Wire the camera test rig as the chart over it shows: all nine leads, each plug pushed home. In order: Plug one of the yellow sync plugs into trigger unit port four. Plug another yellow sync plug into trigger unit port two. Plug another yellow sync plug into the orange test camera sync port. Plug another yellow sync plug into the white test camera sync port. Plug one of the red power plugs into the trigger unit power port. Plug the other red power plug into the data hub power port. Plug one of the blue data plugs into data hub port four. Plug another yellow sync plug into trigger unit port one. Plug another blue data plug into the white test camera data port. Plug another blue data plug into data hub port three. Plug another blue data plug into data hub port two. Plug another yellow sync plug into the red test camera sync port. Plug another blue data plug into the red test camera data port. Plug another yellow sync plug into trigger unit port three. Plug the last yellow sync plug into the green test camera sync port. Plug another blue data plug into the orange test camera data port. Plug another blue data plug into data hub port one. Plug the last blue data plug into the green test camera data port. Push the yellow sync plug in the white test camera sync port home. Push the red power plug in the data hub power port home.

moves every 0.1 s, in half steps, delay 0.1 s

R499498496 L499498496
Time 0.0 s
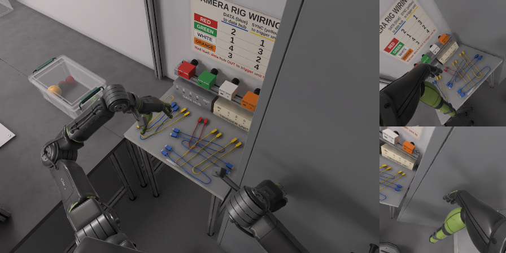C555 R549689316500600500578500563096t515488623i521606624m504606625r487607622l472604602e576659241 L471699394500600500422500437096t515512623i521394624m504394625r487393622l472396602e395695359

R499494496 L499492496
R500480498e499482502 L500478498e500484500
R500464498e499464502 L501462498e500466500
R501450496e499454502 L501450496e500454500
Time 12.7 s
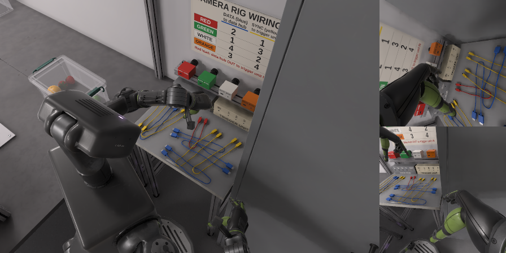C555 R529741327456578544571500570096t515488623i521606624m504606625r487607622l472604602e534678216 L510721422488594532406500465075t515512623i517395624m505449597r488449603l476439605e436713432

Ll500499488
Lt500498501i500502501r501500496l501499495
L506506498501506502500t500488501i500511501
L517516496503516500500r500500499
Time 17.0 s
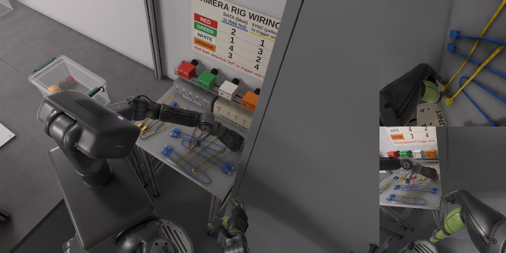C555 R528741327456578544571500570096t515488623i521606624m504606625r487607622l472604602e534678216 L555771414548579538437501578004t514467625i515438626m506457574r490460566l478461560e446717426

L500476503501496502500t500494500
L503454500500488500500t501495498i501506498
L512450506500482500500t502485494i503514494m500500497r500500497l501500498
L525458519500478500500t503476489i504523489
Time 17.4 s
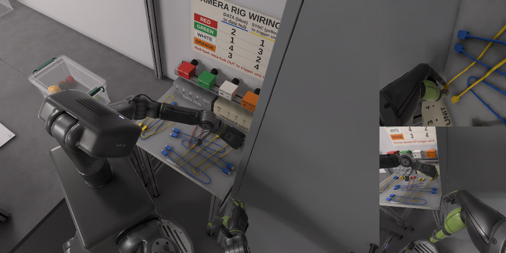C555 R529741327455578544571500570096t515488623i521606624m504606625r487607622l472604602e534678216 L556765415545579541433500574000t515464625i516441626m506457574r490460566l478461560e446717426

L538472527500478500500t503474488i504524488m500500497r500500497l501500497
L542488536500478500500i503525488m500500497r500500497l501500497
L536498534500480500500m500500497r500500497
L520498525502484499500t507476490m500500497r500500497l500500498
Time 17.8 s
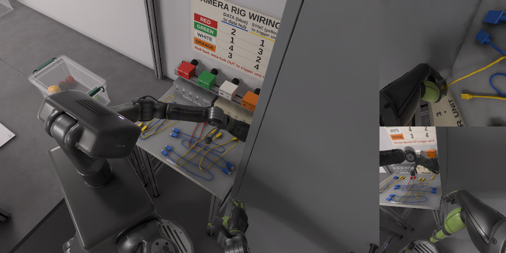C555 R529741327456578544571500570096t515488623i521606624m504606625r487607622l472604602e534678216 L564761422538579548422500562000t512462624i517442625m506456570r490460562l479461556e453716423

L508500514502490499500i505524489m500500497r500500497l500500498
hold
Lt507474489m500500497r500499497l500499498
hold
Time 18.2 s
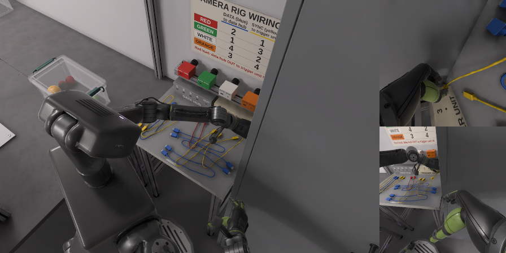C555 R529741327456578544571500570096t515488623i521606624m504606625r487607622l472604602e534678216 L566761424535579551418500557000t514463624i516442625m506456567r490460559l479461554e456717421

Lm500500497l500499498
hold
Lt504474489m500499498r499499499l500499499
hold
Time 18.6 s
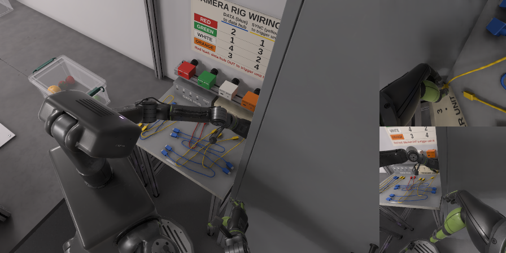C555 R529741327456578544571500570096t515488623i521606624m504606625r487607622l472604602e534678216 L566761424535579551418500557000t516463624i516442625m507456564r490459557l478460552e456717421

hold
L498498504500502500500t503474489r500498499
L499498508499504498500
L501498512
L504498512
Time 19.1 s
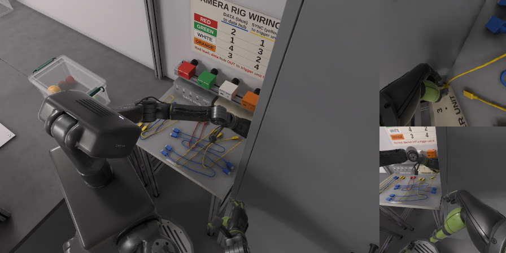C555 R529741327456578544571500570096t515488623i521606624m504606625r487607622l472604602e534678216 L566761425536579550419500559000t516463624i516442625m507455563r490457556l478459551e456716422

L503496508
L502498506
L502498506
L504498509
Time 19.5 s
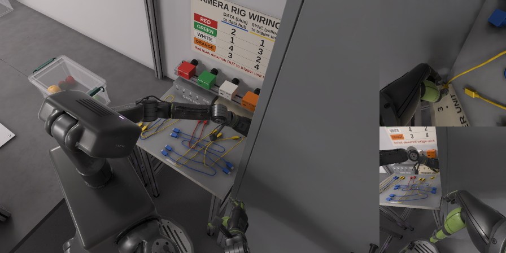C555 R529741327456578544571500570096t515488623i521606624m504606625r487607622l472604602e534678216 L567761427536579550419500559000t516462624i516442625m507455563r490457556l478459551e457715422

hold
hold
hold
L502498510t503471486i506527487
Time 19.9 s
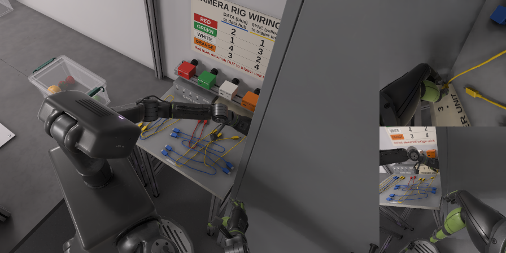C555 R529741327456578544571500570096t515488623i521606624m504606625r487607622l472604602e534678216 L568761428536579549419500559000t516462624i516442625m507455563r490457556l478459551e458715422

L504498517t503469485i506529486
L505500521501504502500i506530485
L505500528501506502500
L505502535500506500500t501469485
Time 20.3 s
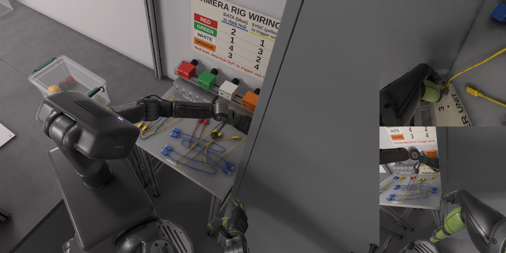C555 R528741326456578545571500570096t515488623i521606624m504606625r487607622l472604602e534678216 L569761429537580548421500561000t518462624i516442625m507455563r490457556l478459551e459714422

L508502539502506499500
L505504531
L503504529
hold
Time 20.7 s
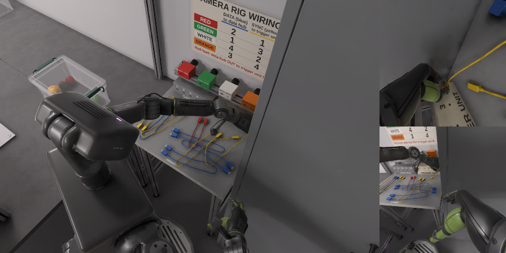C555 R528741326456578545571500570096t515488623i521606624m504606625r487607622l472604602e534678216 L570761430539580546423500564000t519461624i516441625m507455563r490457556l478459551e460712423

L503504525502496499500
L502504513503488500500
L500502500503482500500
L500502500502486499500
